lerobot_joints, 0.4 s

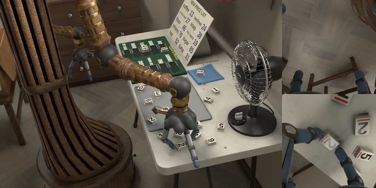R joints 15 7 55 93 -6 -97 -64, 285 -684 767, 0 0 -100, 99 -12 0, 45, tips 0 -32 179, 145 0 158, 0 32 179, -146 0 157. L joints -1 -30 23 89 13 -62 65, 198 418 568, 0 0 -100, 0 -100 0, 195, tips 0 110 179, 110 0 179, 0 -110 179, -110 0 179. Torso joints 508. Base. Camera -242 -1572 1774, 31 75 -58, 90 -44 -8
{"right_j1.pos": 15.1, "right_j2.pos": 6.8, "right_j3.pos": 55.3, "right_j4.pos": 92.8, "right_j5.pos": -5.6, "right_j6.pos": -96.8, "right_j7.pos": -64.1, "right_grip.pos": 23, "right_thumb_x.pos": 0.0, "right_thumb_y.pos": -32.3, "right_thumb_z.pos": 178.9, "right_index_x.pos": 145.2, "right_index_y.pos": 0.0, "right_index_z.pos": 158.4, "right_middle_x.pos": -0.4, "right_middle_y.pos": 32.2, "right_middle_z.pos": 178.9, "right_ring_x.pos": -146.2, "right_ring_y.pos": 0.1, "right_ring_z.pos": 157.5, "left_j1.pos": -1.3, "left_j2.pos": -30.1, "left_j3.pos": 23.4, "left_j4.pos": 89.4, "left_j5.pos": 12.9, "left_j6.pos": -62.1, "left_j7.pos": 64.7, "left_grip.pos": 100, "left_thumb_x.pos": 0.0, "left_thumb_y.pos": 109.8, "left_thumb_z.pos": 178.8, "left_index_x.pos": 109.8, "left_index_y.pos": 0.0, "left_index_z.pos": 178.8, "left_middle_x.pos": 0.0, "left_middle_y.pos": -109.8, "left_middle_z.pos": 178.8, "left_ring_x.pos": -109.8, "left_ring_y.pos": 0.0, "left_ring_z.pos": 178.8, "t1.pos": 507.6, "forward.pos": 0.0, "left.pos": 0.0, "turn_left.pos": 0.0}

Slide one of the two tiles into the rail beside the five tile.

{"right_j1.pos": 15.0, "right_j2.pos": 6.5, "right_j3.pos": 55.2, "right_j4.pos": 92.0, "right_j5.pos": -5.3, "right_j6.pos": -95.9, "right_j7.pos": -63.8, "right_grip.pos": 22, "right_thumb_x.pos": 0.0, "right_thumb_y.pos": -31.5, "right_thumb_z.pos": 179.1, "right_index_x.pos": 146.1, "right_index_y.pos": 0.0, "right_index_z.pos": 157.7, "right_middle_x.pos": -0.4, "right_middle_y.pos": 30.7, "right_middle_z.pos": 179.0, "right_ring_x.pos": -145.3, "right_ring_y.pos": 0.1, "right_ring_z.pos": 157.4, "left_j1.pos": -1.3, "left_j2.pos": -30.0, "left_j3.pos": 23.4, "left_j4.pos": 89.4, "left_j5.pos": 12.9, "left_j6.pos": -62.1, "left_j7.pos": 64.7, "left_grip.pos": 100, "left_thumb_x.pos": 0.0, "left_thumb_y.pos": 109.8, "left_thumb_z.pos": 178.8, "left_index_x.pos": 109.9, "left_index_y.pos": 0.0, "left_index_z.pos": 178.8, "left_middle_x.pos": 0.0, "left_middle_y.pos": -109.9, "left_middle_z.pos": 178.8, "left_ring_x.pos": -109.8, "left_ring_y.pos": 0.0, "left_ring_z.pos": 178.8, "t1.pos": 507.6, "forward.pos": 0.0, "left.pos": 0.1, "turn_left.pos": 0.0}
